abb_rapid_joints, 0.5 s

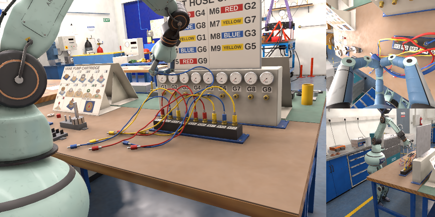R joints 16 23 98 48 59 73, 532 9 1051, 23 57 -79, -37 -70 -61, 4, tips 0 -11 128, 10 2 132, -9 2 132. Torso joints 280. Base. Camera -315 -592 1179, 80 55 -25, 55 -83 -9
MoveAbsJ [15.6,22.8,97.6,48.4,58.6,72.7], vmax, fine, tool0;
g_MoveTo 4.3;
Set_thumb [0.0,-10.7,128.5];
Set_index [10.0,1.8,132.4];
Set_middle [-9.5,1.9,132.4];
Set_torso [280.0];
Set_base [0.0,0.0,0.0];

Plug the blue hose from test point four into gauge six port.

MoveAbsJ [21.0,24.4,99.5,56.2,50.8,80.2], vmax, fine, tool0;
g_MoveTo 0.0;
Set_thumb [0.0,-8.1,128.5];
Set_index [-2.4,-1.8,125.7];
Set_middle [2.5,-1.6,125.6];
